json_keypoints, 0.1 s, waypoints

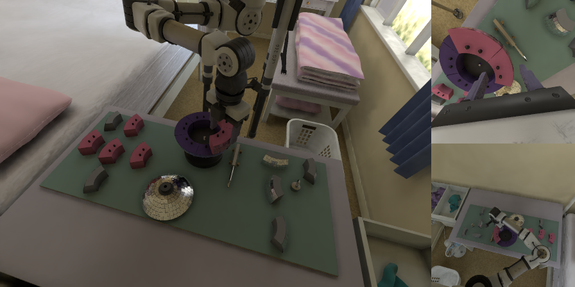R 668 43 182, 0 -1 -100, 49 87 -1, 68. Base. Camera 1069 97 604, -64 -12 -76, -26 96 7
{"arm": {"points": [667.4, 44.6, 302.3, 646.1, 4.9, 182.7, 689.3, 81.8, 182.0]}, "base": [0.0, 0.0, 0.000]}

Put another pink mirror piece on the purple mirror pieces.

{"arm": {"points": [667.6, 43.8, 312.5, 646.0, 5.1, 192.5, 689.2, 82.0, 192.4]}, "base": [0.0, -0.4, 0.000]}
